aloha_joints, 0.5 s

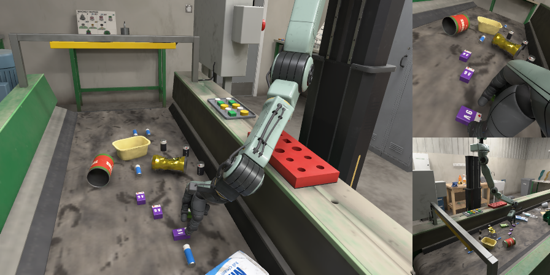R joints -36 16 51 -37 -86 150, 512 127 44, 31 -5 -95, -14 -99 0, 18, tips 20 30 148, 20 82 150, 8 52 89, -14 48 79. Torso joints 791. Base. Camera 761 720 590, -40 -82 -41, -90 42 5
[-0.627, 0.280, 0.883, -0.652, -1.493, 2.612, 0.16, 0.020, 0.030, 0.148, 0.020, 0.082, 0.150, 0.008, 0.052, 0.089, -0.014, 0.048, 0.079, 0.791, 0.000, 0.000, 0.000]

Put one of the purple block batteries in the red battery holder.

[-0.626, 0.341, 0.701, -0.659, -1.394, 2.684, 0.19, 0.019, 0.027, 0.149, 0.019, 0.084, 0.150, 0.008, 0.052, 0.089, -0.013, 0.048, 0.080, 0.791, 0.000, 0.000, 0.000]
